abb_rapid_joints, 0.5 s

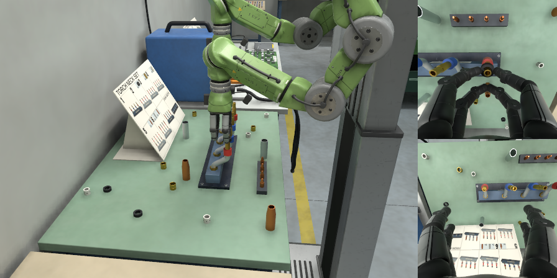R joints -10 -55 93 80 106 163 26, 358 -151 272, 0 0 -100, 0 100 0, 126, tips 18 -74 147, 18 74 147, -18 74 147, -18 -74 147. L joints -19 -36 49 100 119 149 46, 335 111 162, 0 0 -100, 3 100 0, 19, tips 18 17 146, 18 -18 146, -18 -5 147, -18 6 147. Torso joints 834. Base. Camera 230 1089 652, 13 -88 -45, -99 -13 -3
T_ROB_R: MoveAbsJ [-9.6,-54.8,92.8,79.9,106.3,163.4,25.9], vmax, fine, tool0;
T_ROB_R: g_MoveTo 126.1;
T_ROB_R: Set_thumb [18.4,-73.8,146.7];
T_ROB_R: Set_index [18.4,73.6,146.7];
T_ROB_R: Set_middle [-18.4,73.6,146.7];
T_ROB_R: Set_ring [-18.4,-73.6,146.7];
T_ROB_L: MoveAbsJ [-18.7,-35.9,49.0,99.9,119.1,149.1,45.7], vmax, fine, tool0;
T_ROB_L: g_MoveTo 19.4;
T_ROB_L: Set_thumb [18.4,17.3,146.2];
T_ROB_L: Set_index [18.4,-18.2,146.1];
T_ROB_L: Set_middle [-18.4,-4.9,146.7];
T_ROB_L: Set_ring [-18.4,5.7,146.5];
Set_torso [833.7];
Set_base [0.0,0.0,0.0];

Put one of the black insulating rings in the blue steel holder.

T_ROB_L: MoveAbsJ [-18.5,-35.1,46.7,100.6,120.8,147.1,47.2], vmax, fine, tool0;
T_ROB_L: g_MoveTo 4.5;
T_ROB_L: Set_thumb [18.4,6.7,142.0];
T_ROB_L: Set_index [18.4,-1.6,140.2];
T_ROB_L: Set_middle [-18.4,12.1,138.2];
T_ROB_L: Set_ring [-18.4,-12.1,137.6];
Set_base [0.1,0.1,0.0];
